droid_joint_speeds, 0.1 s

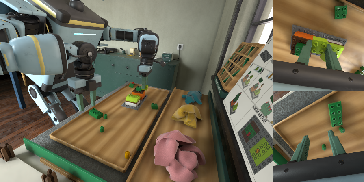R joints 97 63 -78 132 79 -91 -97, 375 -261 94, -1 0 -100, 26 97 0, 44. L joints 118 17 -98 90 90 -82 77, 515 42 107, 0 0 -100, 8 -100 0, 31. Torso joints 391. Base. Camera 721 -639 373, -32 86 -39, 93 37 7

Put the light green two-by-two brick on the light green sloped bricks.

[0.00, 0.00, 0.00, 0.00, 0.00, 0.00, -0.01, 0.60, -0.02, -0.33, 0.04, 0.07, -0.03, -0.07, 0.32, 0.81, 0.000, 0.000, 0.000, 0.00]
